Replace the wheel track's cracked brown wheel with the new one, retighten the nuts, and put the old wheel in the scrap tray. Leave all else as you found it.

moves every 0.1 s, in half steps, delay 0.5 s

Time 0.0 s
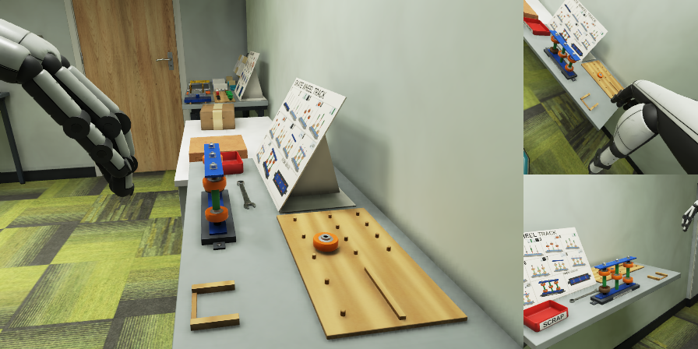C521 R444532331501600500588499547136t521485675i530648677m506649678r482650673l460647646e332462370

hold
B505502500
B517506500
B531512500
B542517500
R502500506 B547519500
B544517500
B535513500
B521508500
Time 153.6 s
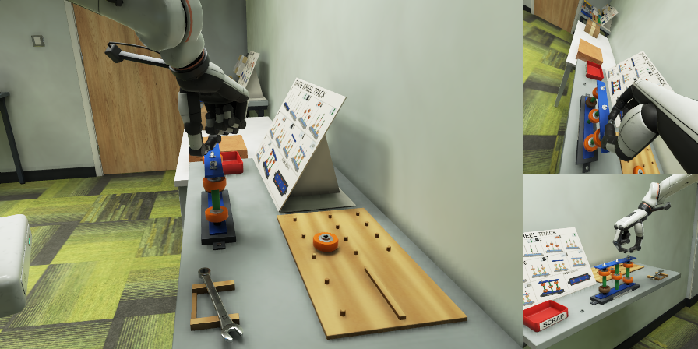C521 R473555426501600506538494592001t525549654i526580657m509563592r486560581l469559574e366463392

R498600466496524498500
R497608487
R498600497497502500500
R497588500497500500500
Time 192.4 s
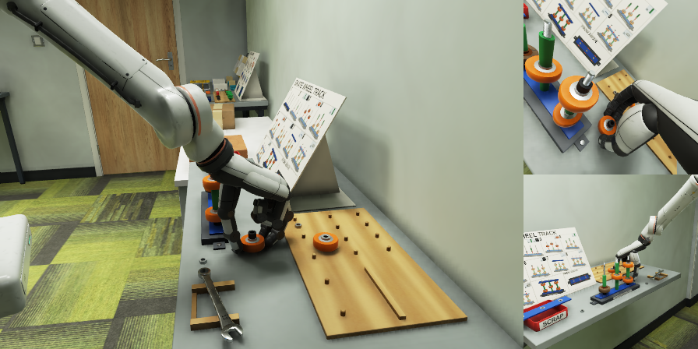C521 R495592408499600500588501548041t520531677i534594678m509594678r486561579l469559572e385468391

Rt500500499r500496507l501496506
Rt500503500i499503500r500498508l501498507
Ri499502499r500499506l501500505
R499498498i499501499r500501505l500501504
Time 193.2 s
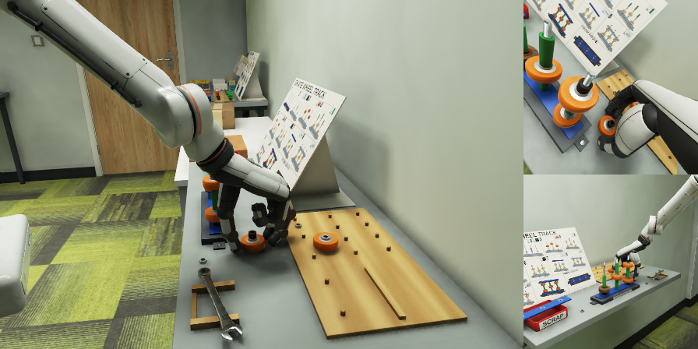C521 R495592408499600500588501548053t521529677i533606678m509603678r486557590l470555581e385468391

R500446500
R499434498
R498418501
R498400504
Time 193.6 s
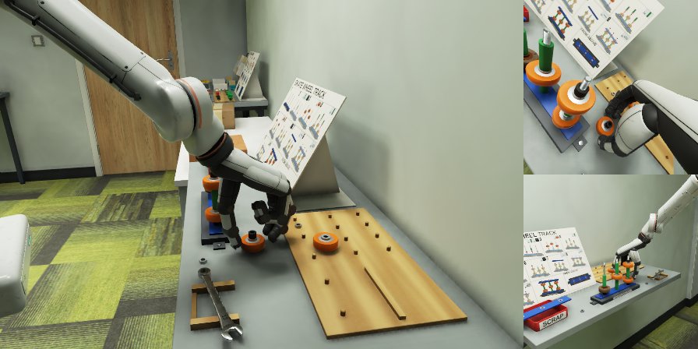C521 R495588408499600500588501548052t521530677i534604678m509603678r486557593l469555584e384468391

R494394515
R482404535500496500500
R470426559500494500500
R458456586502492499500
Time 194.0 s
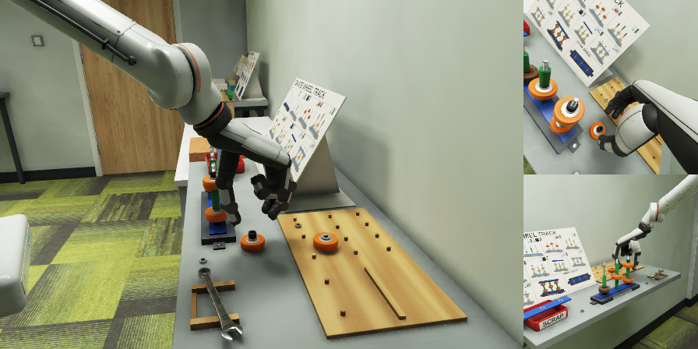C521 R495575408499600499588501548052t521530677i534603678m509603678r486557594l469555584e378466391

R452480601502490499500
R447494605503490498500
R447498605503490498500
R449500603503490498500
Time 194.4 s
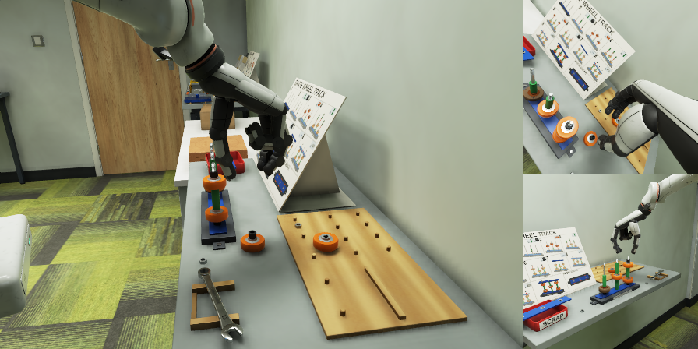C521 R493554414500600500587500549052t521530677i534603678m509603678r486557594l469555584e368463392

R450510602504490499500
R455530591506490498500
R463554572504492499500
R475572545504494499500
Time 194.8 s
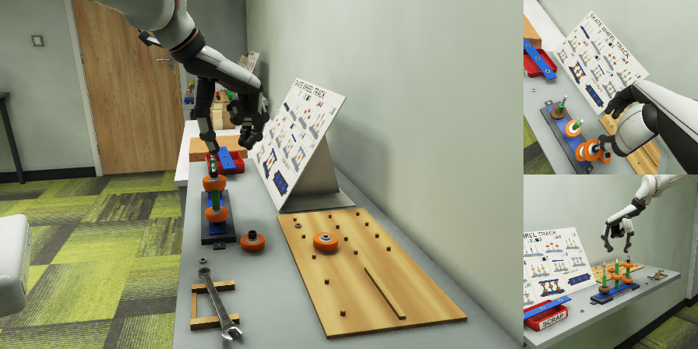C521 R482550436502600500584498555052t521530677i534603678m509603678r486557594l469555584e359462393

R486574524
R493562508
R498546501
R500538497
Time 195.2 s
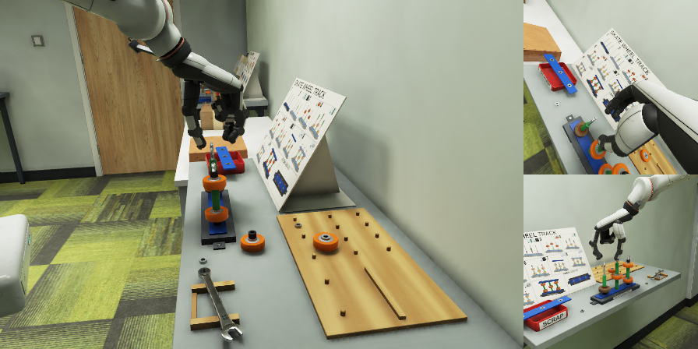C521 R472554457504600502579496561052t521530677i534603678m509603678r486557594l469555584e355462393

R499530496
hold
R499502498
hold
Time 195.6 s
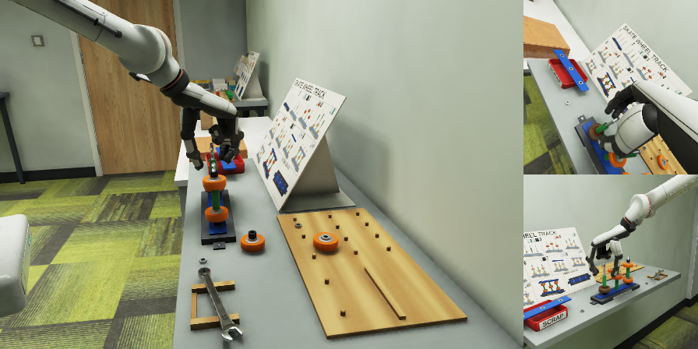C521 R470570462504600503578495562052t521530677i534603678m509603678r486557594l469555584e361462396

hold
hold
hold
R500498497
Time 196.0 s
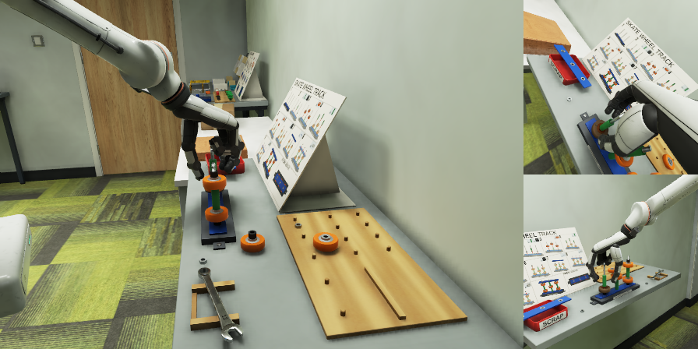C521 R470574462504600504578495562052t521530677i534603678m509603678r486557594l469555584e362463396

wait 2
Rt500502500i500497500m500498500
Rt500506500i500493500m500495500
Rm500495500
Rt500506500i500493500m500495500
Rt500505500i500493500m500495500
Rt500505500i500493500m500495500
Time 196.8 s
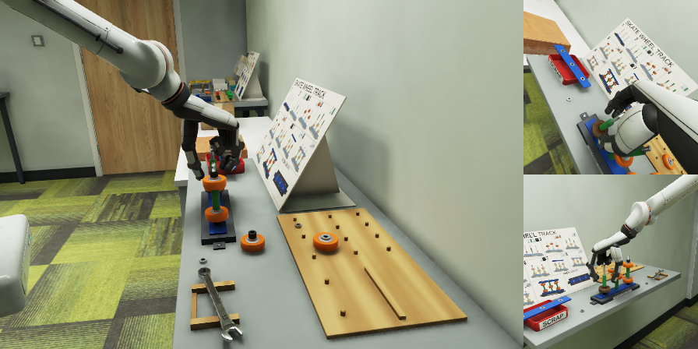C521 R470574462504600504578495562051t521530677i534603678m509603678r486557594l469555584e362463396

Rt500505500i500493500m500495500
Rt500505500i500493500m500495500
Rt500505500i500493500m500495500
Rt500505500i500493500m500495500
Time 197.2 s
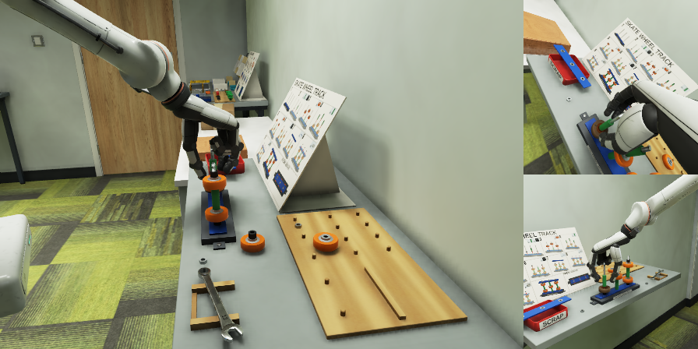C521 R470574462504600504578495562039t522536677i534595679m509597678r486557594l469555584e362463396

Rt499506500i500493500m500495500
Rt499506500i499493500m500495500
Rt500506500i499494499m500495500
Rt500501500i499498499m500495500
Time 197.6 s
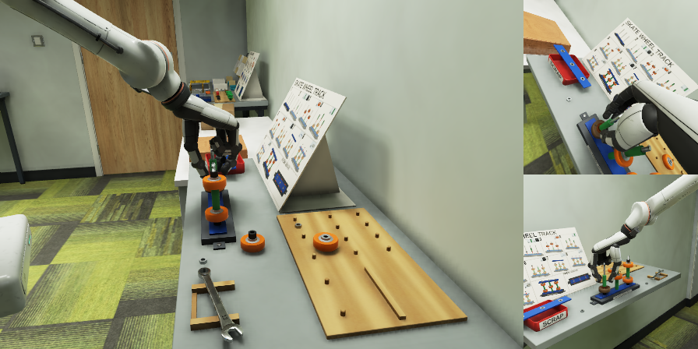C521 R470574462504600504578495562024t522543677i534586679m509591678r486557594l469555584e362463396

Rm500494500
Rm500494500
Ri500498499m500494499
Rt501507498i499495498m500499498r500500499
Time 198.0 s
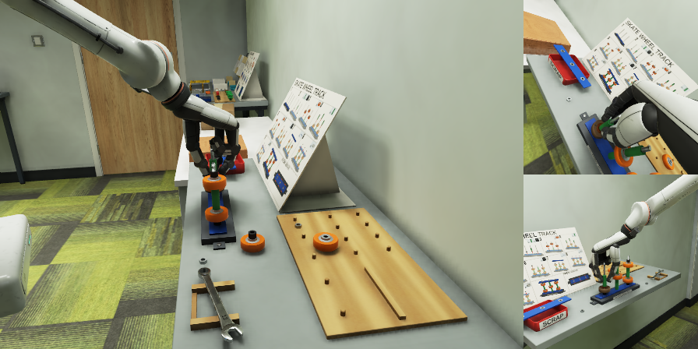C521 R470574462504600504578495562010t521549677i534578679m509584678r486557594l469555584e362463396

Rt501512497i499493498m500499498r500500496l501501497
Rt501512496l501501496
Rt501511497m500497499r500500496
Rt501509497m500496498r500500496l501501496
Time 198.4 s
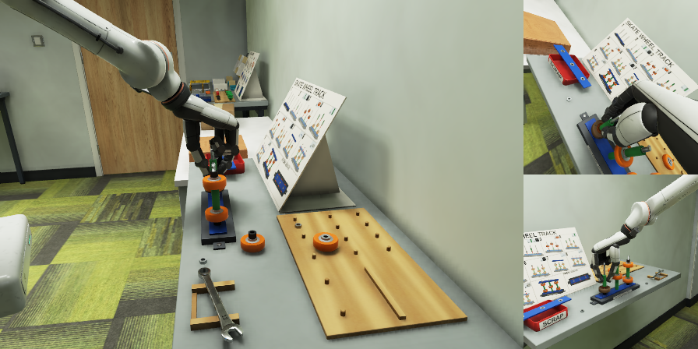C521 R470574462504600504578495562007t521550677i534578679m509577679r486557594l469555584e362463396

Rr500500496
Rr500501496l501501497
Rr500501496l500501497
R499496498
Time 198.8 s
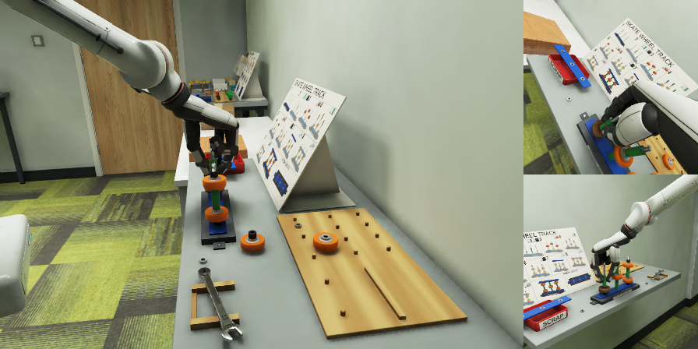C521 R470574462504600504578495562004t521552677i534577679m509578678r486557591l470556582e362463396

R499480498t502510498r499501496l500501497
R500458497
R500440500r499501497l500501498
R500434500t502511496i498493497r500502498
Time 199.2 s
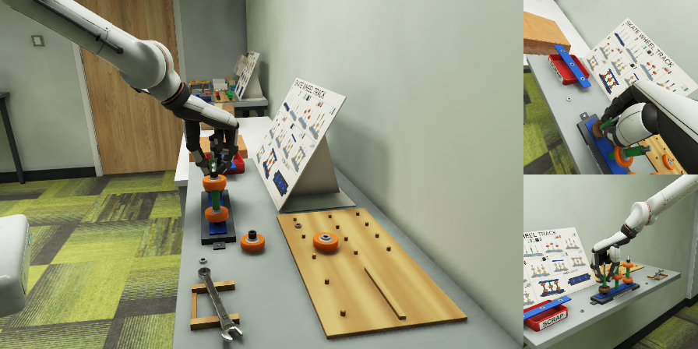C521 R470574462504600504578495562004t520552676i535577679m509577677r486558586l470557577e362463396

R502434499t502512496i498492497m500496498
R502434499t502514496i498492497m500495498r500502499
R500434500
R500434500
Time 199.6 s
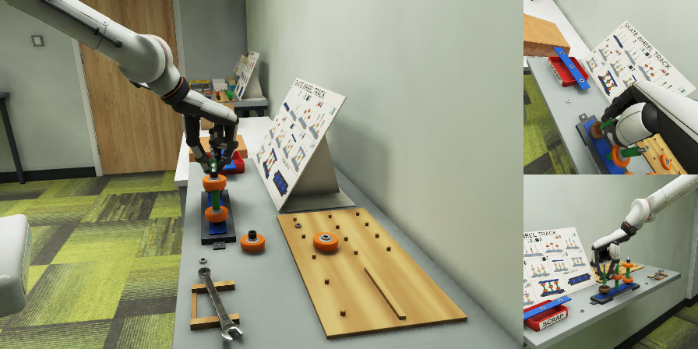C521 R470569462504600504578494562004t521552677i535577679m509577677r486559581l470559574e360462396

R500440500
R500452500
R504478505498504501500t503511496m499496498
R509504511498510501500t502509497i498493497m499497498
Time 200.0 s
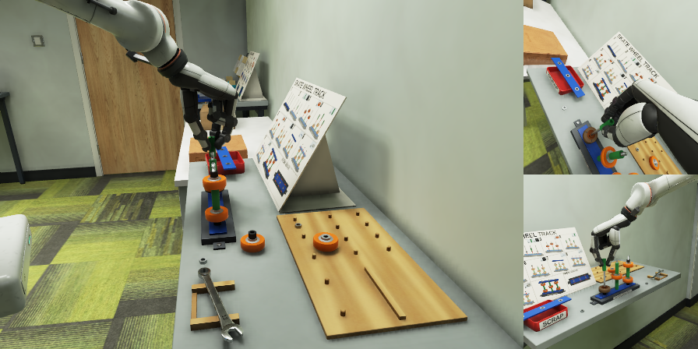C521 R470555462504600504578494562003t521552677i535577678m509577677r486560580l469559573e355462393

R512532521500516500500t503510497
R515552529499520498500t503512496i497492497m500496498
R519568534499524498500t503514496
R521574537500526497500i497491497
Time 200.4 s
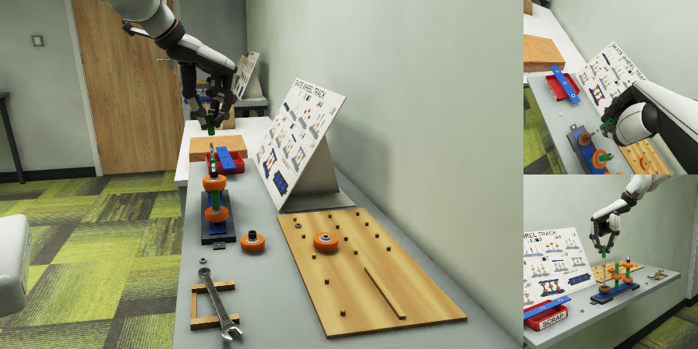C521 R470542462504600504579494562003t521552677i535577679m509577678r486561579l469559573e353462392

R521574537500526497500
R520574538500526497500
R521574537500528497500
R521574537500526497500
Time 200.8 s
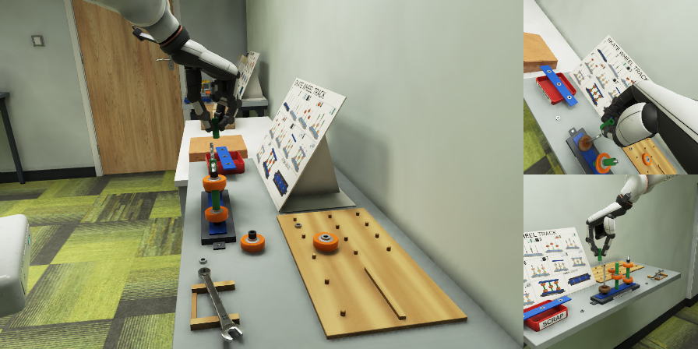C521 R472548466504600502585495553003t521552677i534577678m508577677r486561579l469559573e357462394

R520574535500526497500
R517566528500520497500
R508550514500510497500
R502536503500504497500
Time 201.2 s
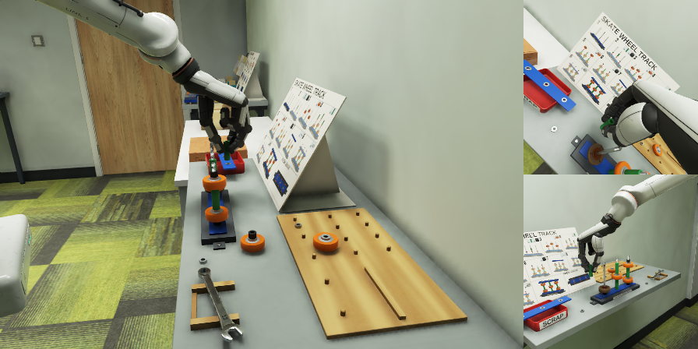C521 R477565475504600502594496534003t521553677i534577679m509577677r486561579l469559573e367464402

R499526498
R499516498t502509498i498492497m500498500
hold
hold
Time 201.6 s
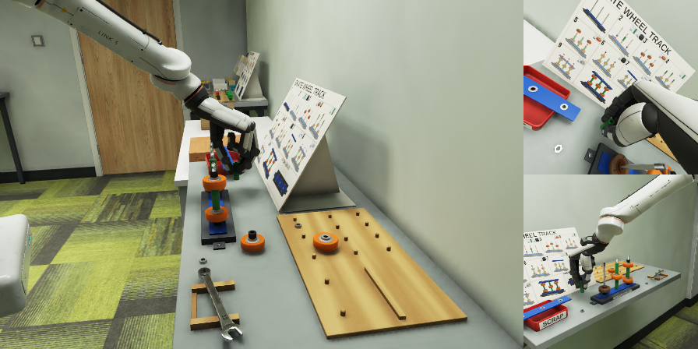C521 R482581482504600501599496517003t521553677i534577679m509577677r486561579l469559573e378468413

hold
Rt502507498i499494498m500498499
Rt501502499i500498499m500499499
Rt500499500i500501500m500501500
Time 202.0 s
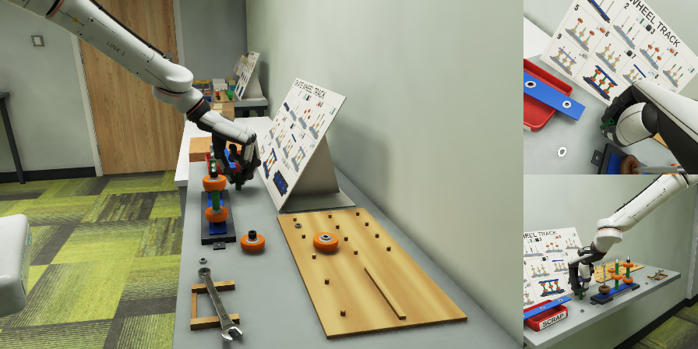C521 R483588483505600501599495515004t521552677i534577679m509577677r486561579l469559573e381470416

Rt500499500i499502500m500502500
Rt500498500i499502500m500502500
Rt500498500i500502500m500503500
Rt500495500i500507500m500506500r500499502l500499502
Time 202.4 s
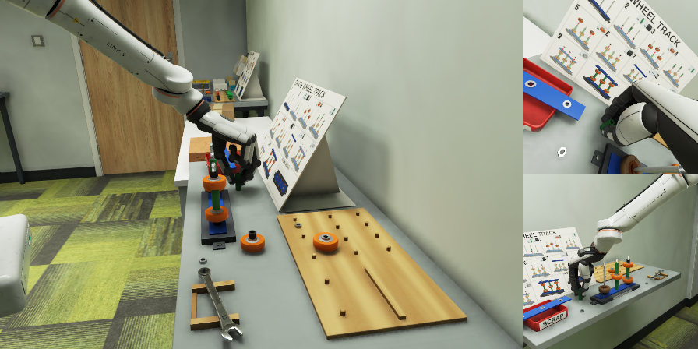C521 R483588483505600501599495515004t521551677i534577678m509577678r486561579l469559573e381470416

Rt500491499i500511499m500511500l500500504
Rt501487499i500515499m500514500r500497508l501497507
Rt501485500i500516500m500516500r500498506l500499504
Rt500487500i500514500m500514500l501498506
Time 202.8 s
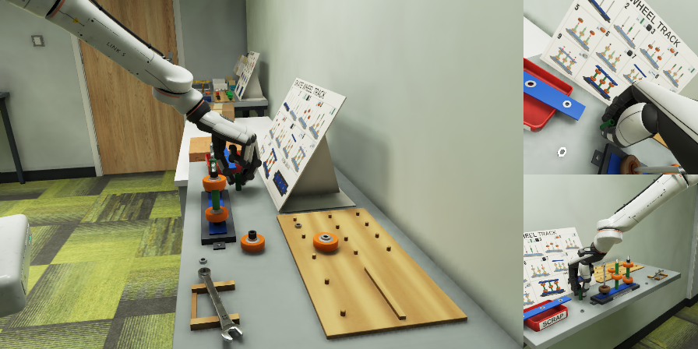C521 R483588483505600501599495515010t521549677i534580679m509580678r486561579l469559573e381470416

Rm500509500r500500503l501498504
Rt500497500l501498504
Rr500500503l500500502
Rr500500503
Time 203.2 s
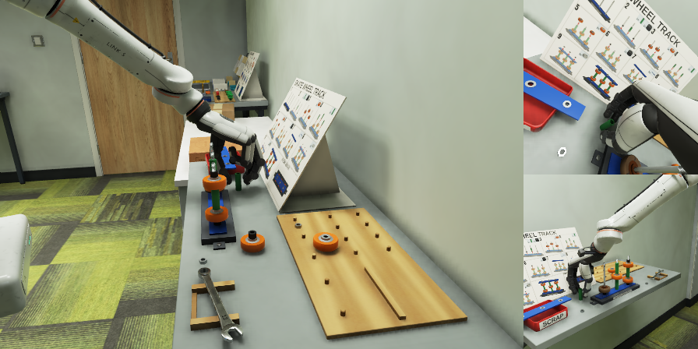C521 R483588483505600501599495515034t521538676i534594678m509593678r486558585l469557578e381470416

R499496498r500500503l501500501
R499492498r500500503
R499476498
R499458498
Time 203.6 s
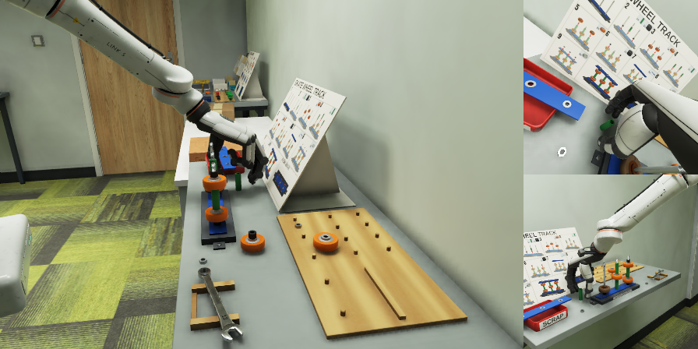C521 R483588483505600501599495515056t521528676i534605678m509605678r486558590l469555584e381470416

R499442498
R499430498
R500412500
R500398497
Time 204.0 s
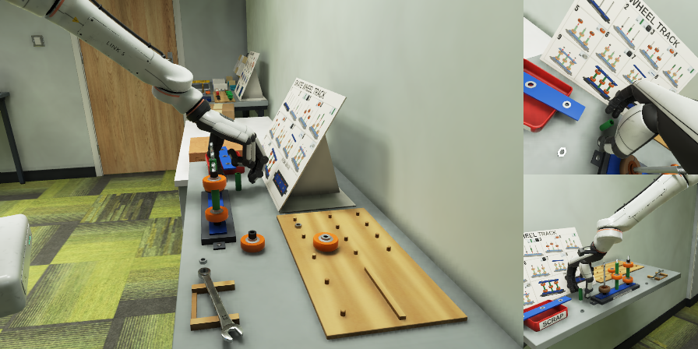C521 R482587483505600501599495515056t521528677i534605678m509605678r486557593l470555585e381470416

R497400492
R489416483500496503500
R476448460500486503500
R466476440500476503500
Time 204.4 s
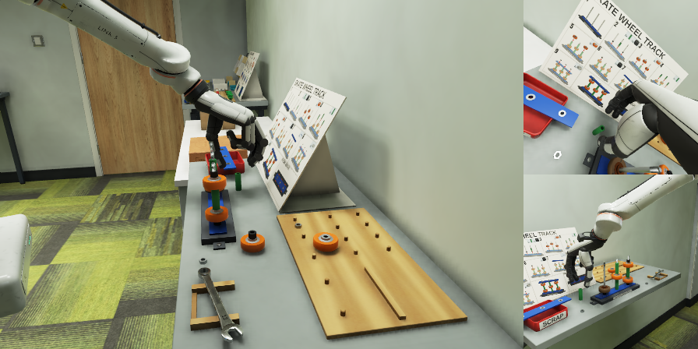C521 R482573483506600501599494515056t521528677i534605678m509605678r486558594l470555585e376468412

R466492440499470506500
R472498451498464507500
R477500457498462507500
R479510460498462507500
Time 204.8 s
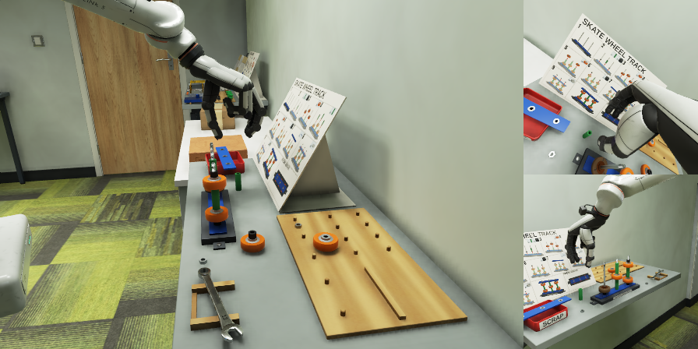C521 R481554481505600501598495518056t521528677i534605678m509605678r486558594l470555585e370465407

R480520465499464506500
R485546474499474506500
R493570485501486504500
R497590492
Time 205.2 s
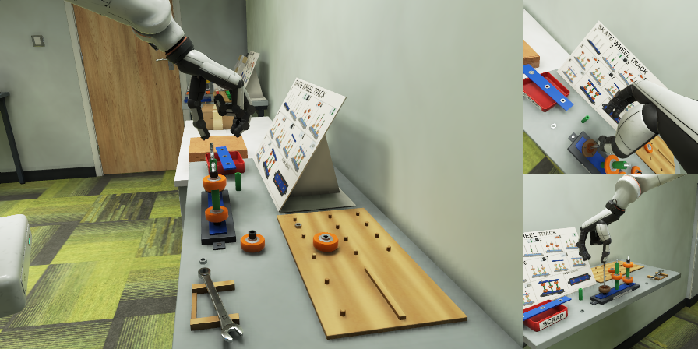C521 R474552469502600500591498541056t521528677i534605678m509605678r486558594l470555585e361463398

R498592497
R498578497500500500500
R499558498
R499542498
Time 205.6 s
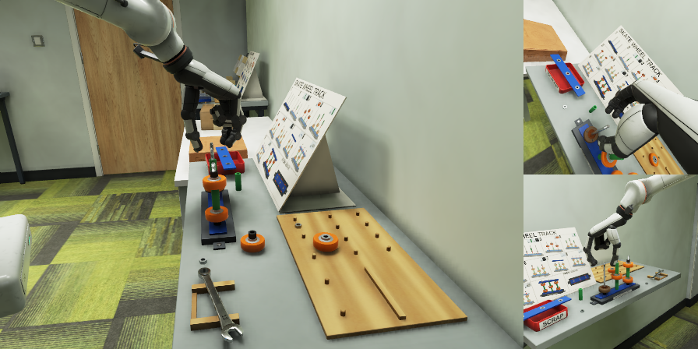C521 R470559463499600499579501561056t521528677i534605678m509605678r486558594l470555585e359462395

R498536497
R499520498
R499506498
hold
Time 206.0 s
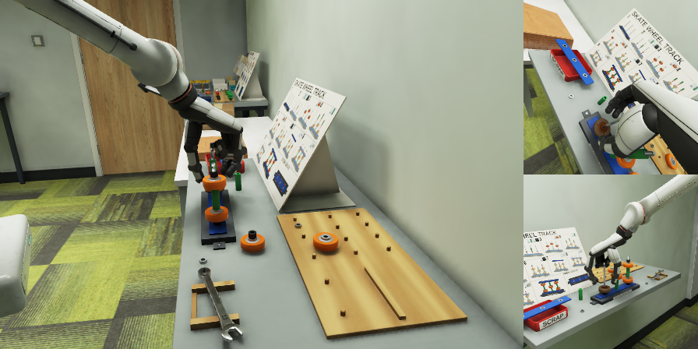C521 R470578462498600499578502562056t521528677i534605678m509605678r486558594l470555585e366463399

R499498498
Rt500502500i500499500m500498500
Rt500505500i500496500m500495500
hold
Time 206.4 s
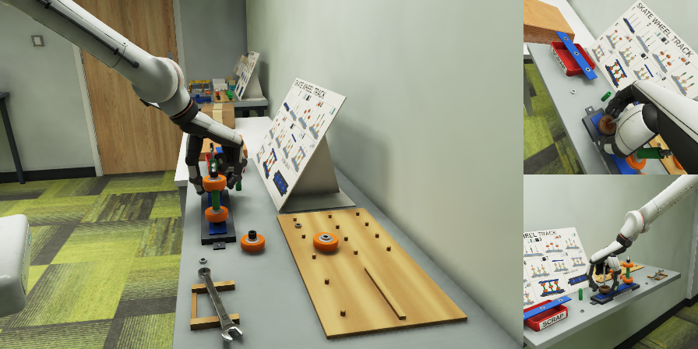C521 R470584462498600499578502562056t521528677i534605678m509605678r486558594l470555585e370464400

Rt500504500i500496500m500495500
Rt500504500i500496500m500496500
Rt500499500m500496500
Ri500496500m500496500
Ri500496500m500501500
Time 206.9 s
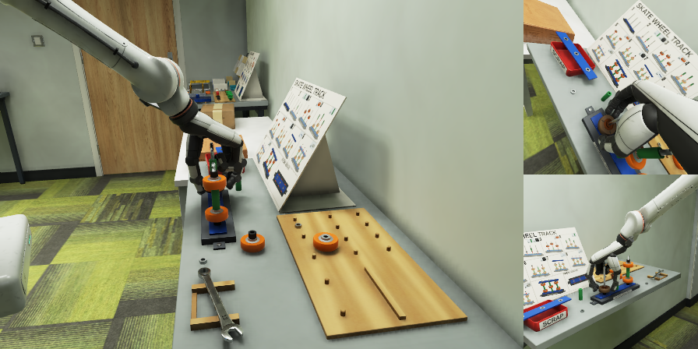C521 R470584462498600499578502562048t521532677i534602678m509601678r486558594l470555585e370464400

Ri500496500
Rt500503500i500501500m500499500
Rt501509499i499499500m500495499r500500498l500500498
Rt501514497i499495499m500492498r500500496l501500496
Rt501515497i499493498m500492498r500500496
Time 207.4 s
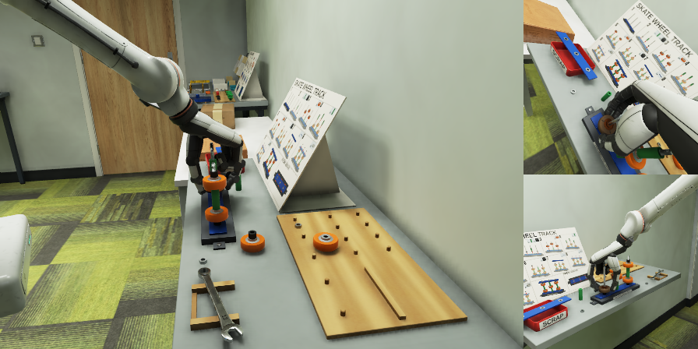C521 R470584462498600499578502562044t521532677i534597678m509596678r486558594l470555585e370464400

Ri499491498m500491498r500500496l501501496
Rr499500496l501501496
Rt501514497r499500496
Ri499493498r500501496l500501497
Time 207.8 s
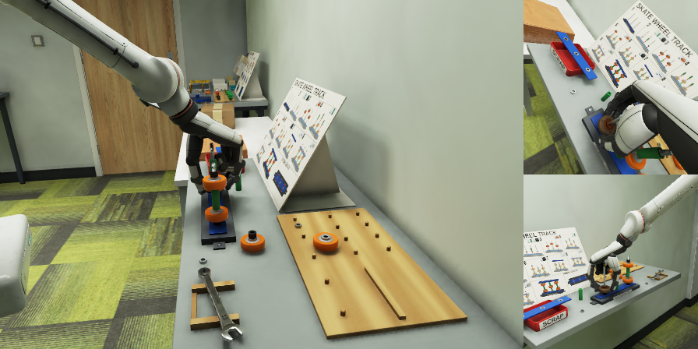C521 R470584462498600499578502562042t521533677i534597678m509596678r486558593l470555584e370464400

R499496498r500501496l500501497
R499478498
R500454500t500515497r500501497l500501497
R500436500
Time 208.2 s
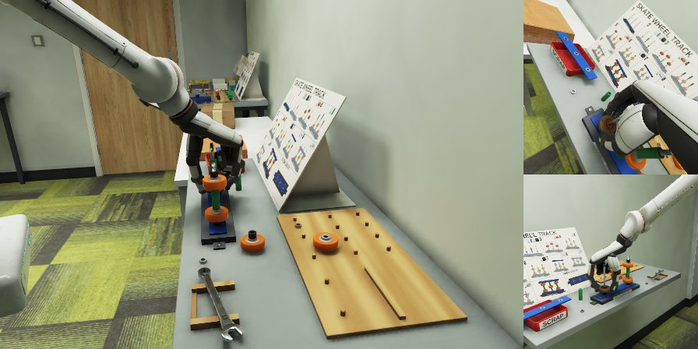C521 R470584462499600499578502562040t522534676i533595678m509595678r486557587l470556578e370464400

R499430498r499502498l500501498
R499430498
R500430500r499502498l500501499
R500432500
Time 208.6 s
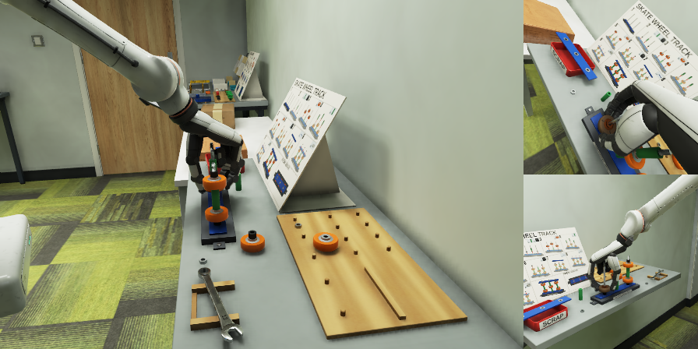C521 R470582462498600499578502562040t522534676i533595678m509595678r486558583l470557575e369464400

R500432500
R502430499
R502432493
R510444474500502500500
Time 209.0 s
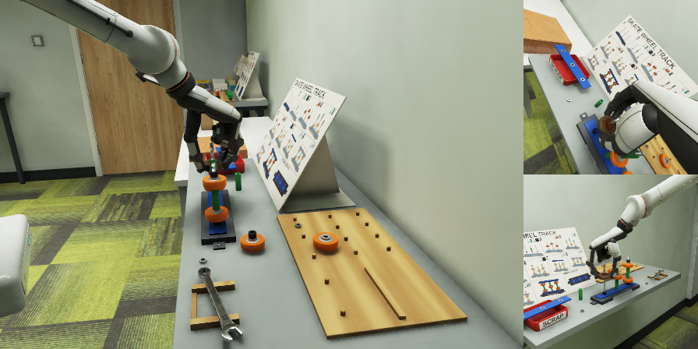C521 R470566462499600499578501562040t521534676i533595678m509595678r486560580l469559573e361462396

R519460452500504500500
R528478425501506502500
R538492402501506502500
R542500388498506501500
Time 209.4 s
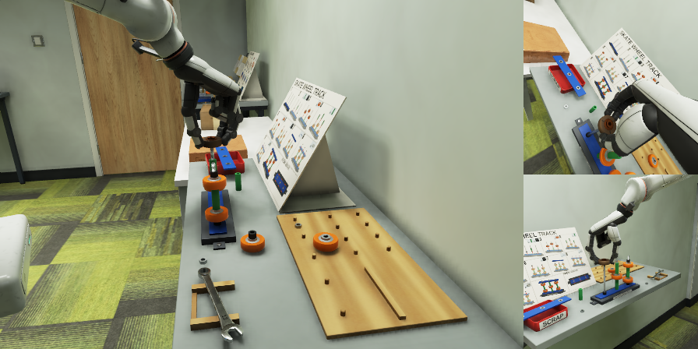C521 R470553462499600499578501562040t521534676i533595678m509595678r485561579l469559572e358462395

R542500386498508501500
R542498386499510498500
R546500383497508500500
R544500384497508500500
